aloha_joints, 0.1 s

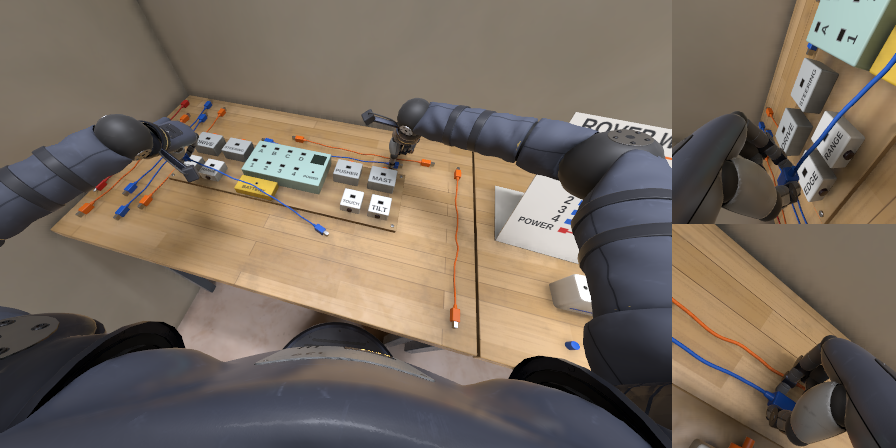R joints 83 24 -101 74 60 -63 71, 661 -124 776, -14 3 -99, 97 -18 -14, 4, tips 17 34 124, 16 60 125, 7 45 62, -10 42 56, -22 42 51. L joints 39 75 -44 114 36 -61 15, 545 435 866, 20 50 -84, -94 33 -3, 3, tips 15 -34 124, 16 -60 125, 7 -45 62, -10 -42 56, -22 -42 51. Torso joints 603. Base. Camera 117 6 1298, 51 4 -86, 8 -100 0
[0.675, 1.306, -0.767, 1.989, 0.636, -1.072, 0.254, 0.03, 0.015, -0.034, 0.124, 0.016, -0.060, 0.125, 0.007, -0.045, 0.062, -0.010, -0.042, 0.056, -0.022, -0.042, 0.051, 1.453, 0.425, -1.760, 1.284, 1.042, -1.097, 1.235, 0.04, 0.017, 0.034, 0.124, 0.016, 0.060, 0.125, 0.007, 0.045, 0.062, -0.010, 0.042, 0.056, -0.022, 0.042, 0.051, 0.603, 0.000, 0.000, 0.000]

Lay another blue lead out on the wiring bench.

[0.562, 1.374, -0.788, 2.049, 0.494, -1.079, 0.446, 0.00, 0.017, -0.051, 0.118, 0.019, -0.044, 0.119, 0.007, -0.044, 0.063, -0.010, -0.042, 0.056, -0.022, -0.042, 0.051, 1.450, 0.422, -1.762, 1.278, 1.044, -1.096, 1.232, 0.00, 0.017, 0.044, 0.121, 0.017, 0.051, 0.121, 0.006, 0.045, 0.062, -0.010, 0.043, 0.056, -0.021, 0.042, 0.051, 0.603, 0.000, 0.000, 0.000]
